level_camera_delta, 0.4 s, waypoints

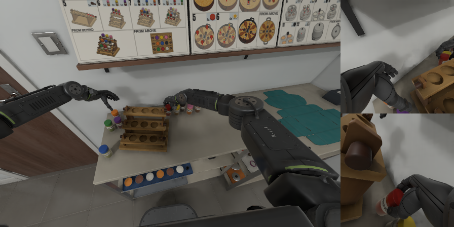R -13 536 557, -11 99 10, -72 -15 68, 36, tips 13 14 104, 17 63 106, 3 62 105, -10 55 102, -23 56 92. L -312 425 475, 43 90 -2, -6 0 -100, 73, tips 13 4 105, 17 -82 106, 3 -82 105, -10 -82 102, -23 -82 88. Base. Camera 620, 0 73 68, 100 0 0

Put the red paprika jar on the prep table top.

R500518498500500500486t500519496i500489498m501492498r500500500l500500500 L500500500500500500499t500500500i500501500m500501500r500500500l500501500 B500500500
